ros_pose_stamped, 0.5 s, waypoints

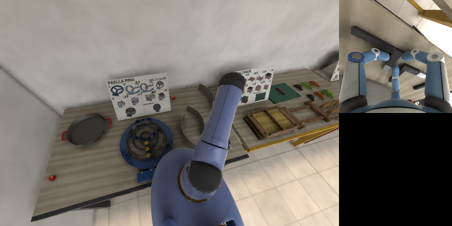R 415 -360 3, 0 10 -99, -100 -1 0, 31, tips 0 -23 132, 20 12 133, -20 12 133. Base. Camera 11 132 808, 57 -15 -81, -25 -97 0
pose: {position: {x: 0.4153, y: -0.3598, z: 0.0031}, orientation: {x: -0.711, y: 0.702, z: 0.037, w: 0.035}}
gripper: {position: 0.0305}
thumb: {thumb_x: 0.0000, thumb_y: -0.0233, thumb_z: 0.1323}
index: {index_x: 0.0198, index_y: 0.0119, index_z: 0.1326}
middle: {middle_x: -0.0203, middle_y: 0.0116, middle_z: 0.1326}
base: {forward: 0.0000, left: 0.0000, turn_left: 0.000}

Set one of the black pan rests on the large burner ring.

pose: {position: {x: 0.4156, y: -0.3594, z: 0.0008}, orientation: {x: -0.711, y: 0.701, z: 0.036, w: 0.035}}
gripper: {position: 0.0282}
thumb: {thumb_x: 0.0000, thumb_y: -0.0203, thumb_z: 0.1323}
index: {index_x: 0.0193, index_y: 0.0108, index_z: 0.1334}
middle: {middle_x: -0.0183, middle_y: 0.0106, middle_z: 0.1326}
